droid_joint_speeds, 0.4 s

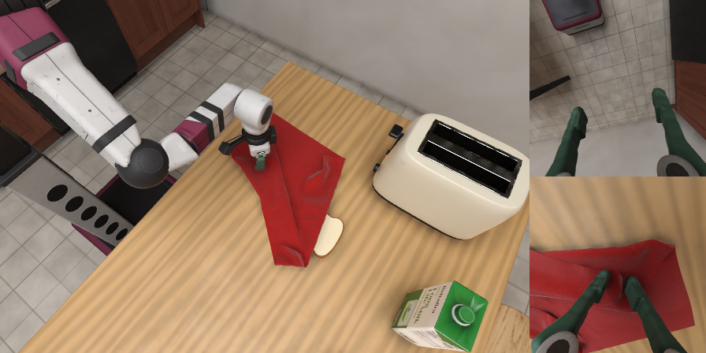R joints -13 50 99 49 -83 46, 276 -500 18, 1 -1 -100, 68 73 0, 26. L joints 53 7 64 12 -115 14, 562 212 175, 0 0 -100, 0 100 0, 100. Torso joints 769. Camera -46 -757 730, 36 27 -89, 58 -82 -1

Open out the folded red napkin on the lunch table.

[-0.01, 0.00, 0.01, 0.00, 0.00, 0.00, 0.92, 0.00, 0.00, 0.00, 0.00, 0.00, 0.00, 0.00, 0.000]
